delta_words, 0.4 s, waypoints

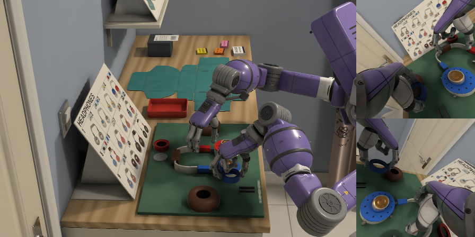R 57 900 1455, -3 100 -3, -74 -4 -67, 67, tips 15 6 125, 24 88 126, 6 88 125, -10 40 66. L 126 895 1285, -5 100 0, 100 5 2, 47, tips 16 -15 124, 24 -76 125, 6 -77 125, -10 -43 56. Base. Camera 988, -1 48 87, 100 3 0

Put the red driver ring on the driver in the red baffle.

R left 93 down 6 away 73 cw 2 open 1t500500500i500500500m500500500r500500499 L left 1 down 1 away 75 ccw 19 close 15t501485498i499507499m500507498r500501500 B500500500
